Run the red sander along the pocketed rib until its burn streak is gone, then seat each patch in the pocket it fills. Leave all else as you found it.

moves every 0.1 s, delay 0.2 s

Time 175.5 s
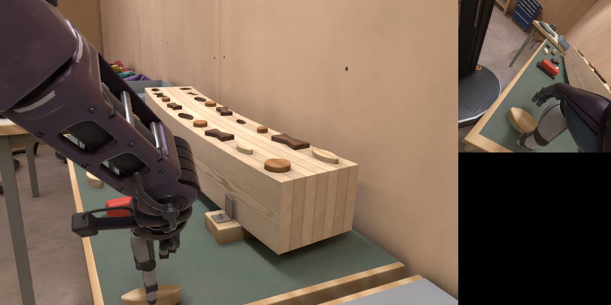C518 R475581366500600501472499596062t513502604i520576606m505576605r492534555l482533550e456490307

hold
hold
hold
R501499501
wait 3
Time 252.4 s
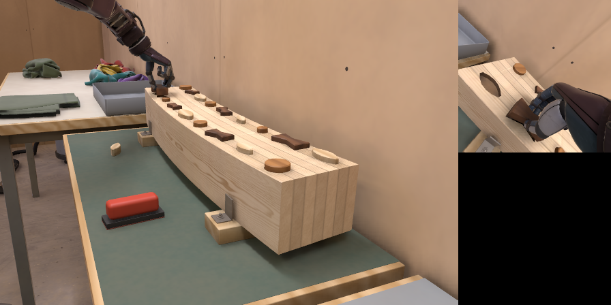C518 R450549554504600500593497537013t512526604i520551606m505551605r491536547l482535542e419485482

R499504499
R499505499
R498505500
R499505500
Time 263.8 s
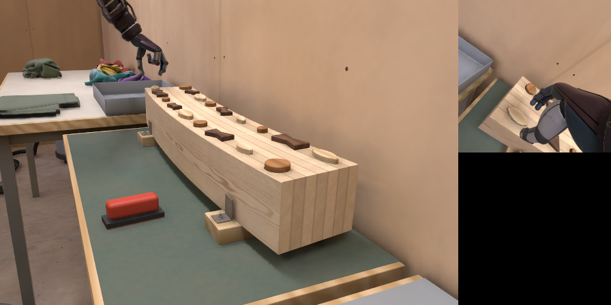C518 R438536573501600499598500520041t512513605i520566605m506566605r492535553l481533547e413467506

R476481477499500501500r500499502l501499502
R482487483
R490494491
hold
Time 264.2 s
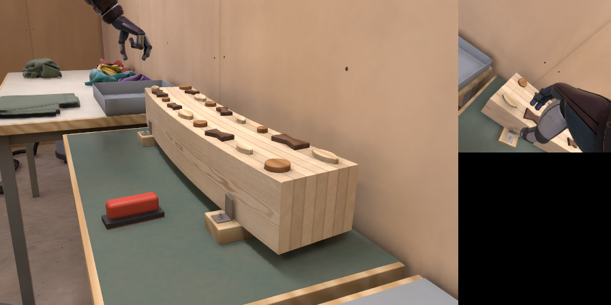C518 R429527563500600499598500520040t512513605i520566605m506566605r492534555l482533549e418457498

R498499499
Re497489504
hold
hold
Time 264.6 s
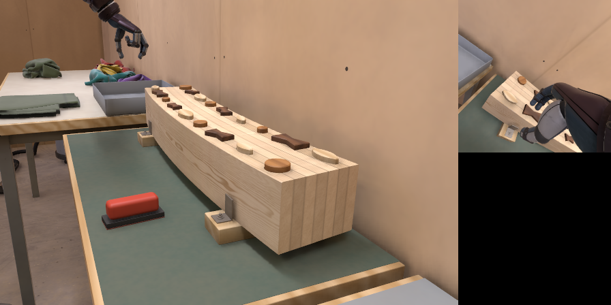C518 R428527562500600498598500520040t512513605i520566605m506566605r492533556l482532550e418455498

hold
hold
hold
hold
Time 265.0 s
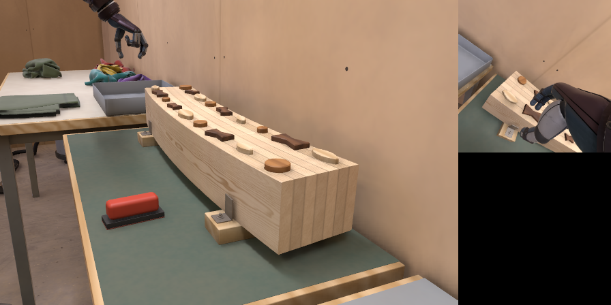C518 R428527563500600498598501520040t512513605i520566605m506566605r492533556l482532550e418454499

hold
hold
hold
hold
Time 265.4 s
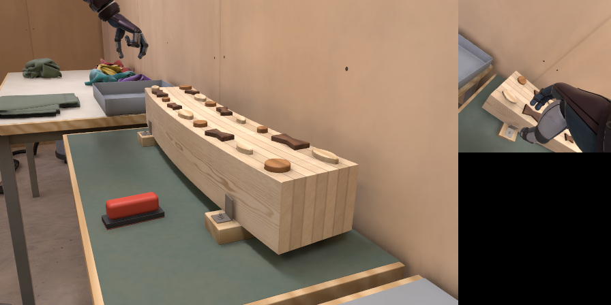C518 R428527563500600498598501520040t512513605i520566605m506566605r492533556l482532550e418454499

hold
hold
hold
hold
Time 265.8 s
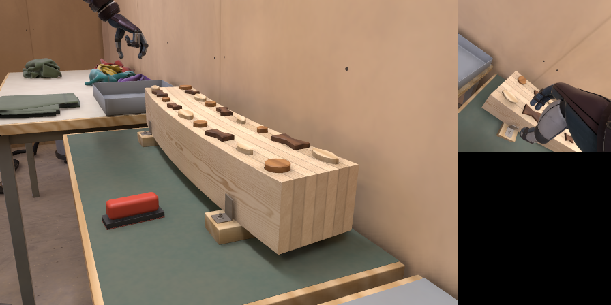C518 R428527562500600498598501520040t512513605i520566605m506566605r492533556l482532550e418454499

done
